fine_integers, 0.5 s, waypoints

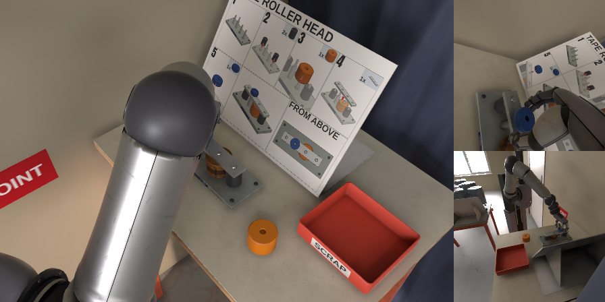R 537 -127 86, -2 0 -100, 100 -2 -2, 47, tips 13 10 104, 20 69 105, 5 69 105, -8 34 56. Base. Camera -60 -356 747, 64 19 -75, 28 -96 0
53733,-12673,8572,-22406,-21896,211,4653,1257,958,10443,1952,6889,10547,543,6852,10510,-813,3354,5550,0,0,0

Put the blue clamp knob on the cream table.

53991,-12958,8812,-31082,-4888,-50,4648,1241,970,10444,1975,6946,10547,545,6867,10513,-811,3355,5561,-16,-11,1
